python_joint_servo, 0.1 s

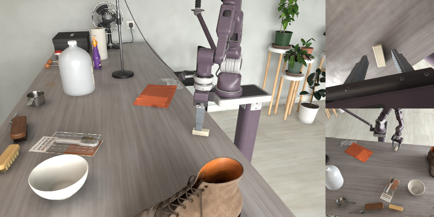R joints -55 23 -2 132 0 25 80, 318 199 47, 1 -1 -100, -45 -89 0, 59. Camera 631 966 510, -19 -88 -44, -98 22 0
arm.servo_j([-0.965, 0.396, -0.036, 2.302, 0.003, 0.443, 1.397])
arm.gripper.move(0.059)

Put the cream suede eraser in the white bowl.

arm.servo_j([-0.958, 0.461, -0.011, 2.329, 0.007, 0.355, 1.422])
